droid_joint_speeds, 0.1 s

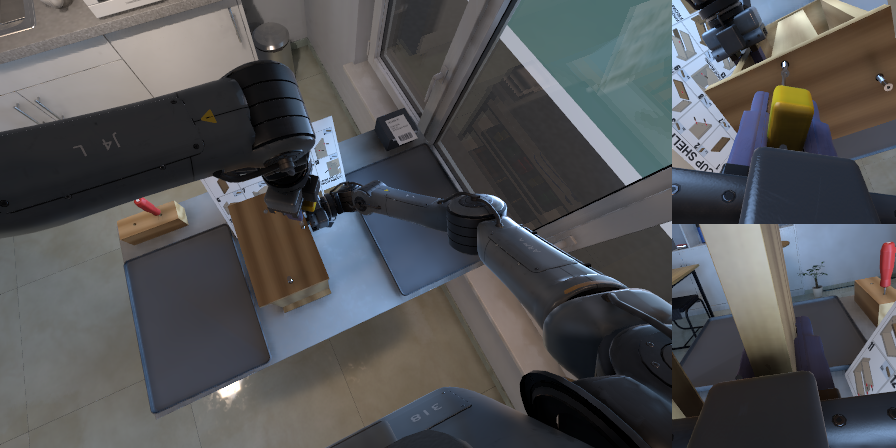R joints 43 19 -85 46 -8 63 37, 505 11 220, 2 100 1, 100 -2 0, 20. L joints 111 2 -109 96 -70 19 56, 433 -39 451, 0 0 -100, -80 60 0, 26. Torso joints 659. Base. Camera 209 -21 964, 30 -13 -94, -40 -92 0

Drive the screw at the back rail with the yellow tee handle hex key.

[0.00, -0.03, -0.01, -0.06, 0.01, 0.03, -0.01, 1.00, -0.03, 0.00, 0.00, 0.00, -0.01, -0.03, 2.00, 1.00, 0.009, 0.000, 0.000, 0.00]
